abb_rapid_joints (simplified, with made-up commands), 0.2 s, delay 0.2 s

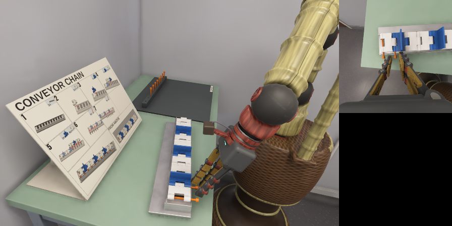R joints -70 1 43 83 -27 44 -104, 317 540 58, 37 8 -93, 22 -98 0, 22. Torso joints 104. Camera 310 915 485, 24 -83 -51, -95 -32 6
MoveAbsJ [-70.3,0.9,42.7,83.0,-27.1,44.3,-104.2], v10, fine, tool0;
g_MoveTo 22.5;
Set_torso [104.1];

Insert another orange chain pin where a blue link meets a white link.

MoveAbsJ [-70.5,0.6,42.4,83.2,-26.8,44.9,-104.3], v30, fine, tool0;
g_MoveTo 22.4;
